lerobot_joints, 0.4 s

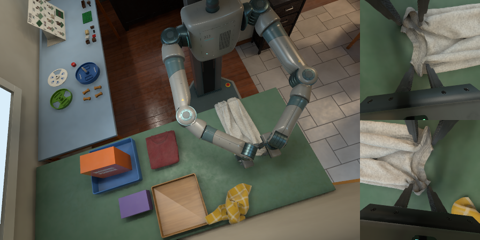R joints 78 11 -91 59 84 -83 -43, 722 -66 19, -6 0 -100, 100 2 -6, 49. L joints 76 15 -88 64 81 -84 -39, 711 83 15, -6 0 -100, -100 -3 6, 41. Torso joints 693. Base. Camera 898 -292 1244, -40 -4 -91, 27 95 -16
{"right_j1.pos": 77.8, "right_j2.pos": 11.4, "right_j3.pos": -91.0, "right_j4.pos": 58.9, "right_j5.pos": 83.7, "right_j6.pos": -82.9, "right_j7.pos": -43.1, "right_grip.pos": 38, "left_j1.pos": 75.9, "left_j2.pos": 14.7, "left_j3.pos": -87.9, "left_j4.pos": 63.6, "left_j5.pos": 80.8, "left_j6.pos": -84.5, "left_j7.pos": -39.4, "left_grip.pos": 32, "t1.pos": 692.7, "forward.pos": 0.0, "left.pos": 0.0, "turn_left.pos": 0.0}

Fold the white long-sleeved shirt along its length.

{"right_j1.pos": 77.7, "right_j2.pos": 11.3, "right_j3.pos": -91.1, "right_j4.pos": 59.0, "right_j5.pos": 83.2, "right_j6.pos": -82.6, "right_j7.pos": -42.9, "right_grip.pos": 30, "left_j1.pos": 75.7, "left_j2.pos": 14.8, "left_j3.pos": -88.0, "left_j4.pos": 64.0, "left_j5.pos": 80.3, "left_j6.pos": -83.9, "left_j7.pos": -39.1, "left_grip.pos": 26, "t1.pos": 692.4, "forward.pos": -0.1, "left.pos": 0.0, "turn_left.pos": 0.0}
